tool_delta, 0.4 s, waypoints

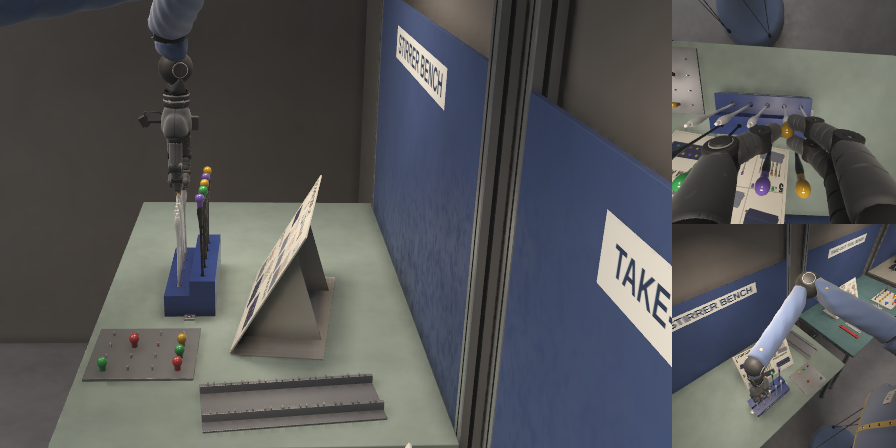R -349 613 1949, -1 100 0, -8 0 100, 6, tips 0 -15 177, 15 13 178, -15 14 178. Base. Camera 866, 1 34 94, 100 -3 0

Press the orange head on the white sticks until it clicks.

R494498500500500500494t500502499i500499500m500498499
